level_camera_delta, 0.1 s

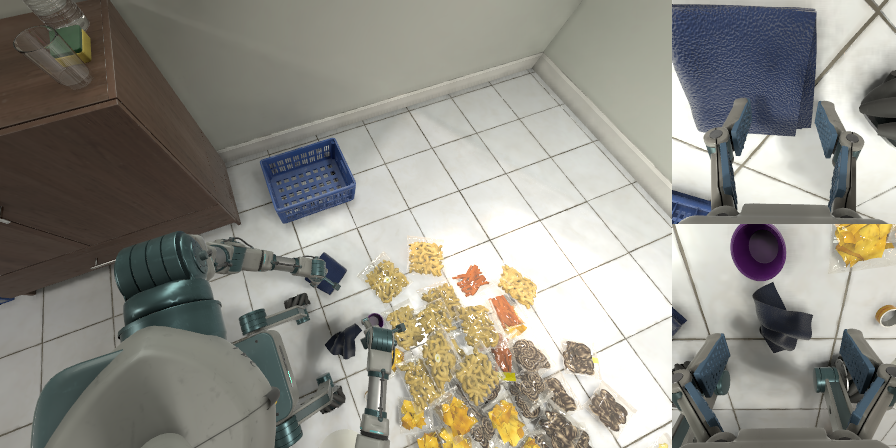R 125 1030 -50, 0 100 0, 39 0 -92, 96. L -79 1152 183, -1 100 0, -59 0 -81, 59. Base. Head 67 69. Camera 1231, 0 93 36, 100 0 0

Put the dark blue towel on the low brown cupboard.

R500500500 L495522496512499492500 B500500500
